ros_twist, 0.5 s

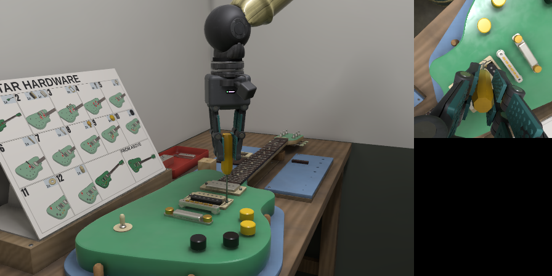R 685 -174 165, -1 0 -100, 87 49 0, 20. Base. Camera 469 568 379, 32 -92 -24, -94 -33 0

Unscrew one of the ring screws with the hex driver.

twist: {linear: {x: -0.001, y: 0.005, z: 0.000}, angular: {x: 0.00, y: 0.00, z: 2.11}}
gripper: {position: 0.000}
cmd_vel: {linear: {x: 0.000, y: 0.000}, angular: {z: 0.000}}
